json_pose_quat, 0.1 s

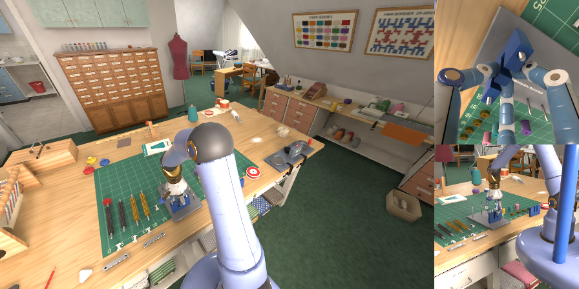R 490 22 87, 0 0 -100, 100 7 0, 13, tips 0 -19 146, 11 7 144, -10 6 144. Camera 15 106 749, 68 -42 -60, -52 -85 0
{"arm": {"position": [0.490, 0.022, 0.087], "rotation": [0.000, 0.683, 0.731, -0.002], "gripper": 0.013, "thumb": [0.000, -0.019, 0.146], "index": [0.011, 0.007, 0.144], "middle": [-0.010, 0.006, 0.144]}}

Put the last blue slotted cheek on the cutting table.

{"arm": {"position": [0.490, 0.022, 0.091], "gripper": 0.000, "thumb": [0.000, -0.001, 0.137], "index": [0.003, -0.006, 0.137], "middle": [-0.006, -0.005, 0.140]}}
